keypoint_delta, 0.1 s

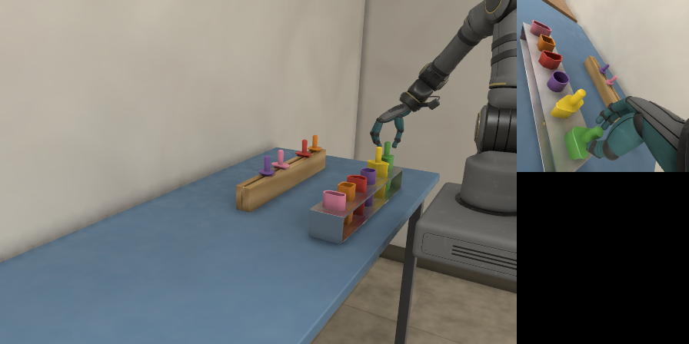R 362 310 1236, -2 100 -2, -99 -2 11, 28, tips 12 19 105, 20 60 105, 5 60 105. Base. Camera 452, 0 30 95, 100 -1 0

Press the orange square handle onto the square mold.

R477468525503501497495501505t500499500i500501500m500500500 B500500500
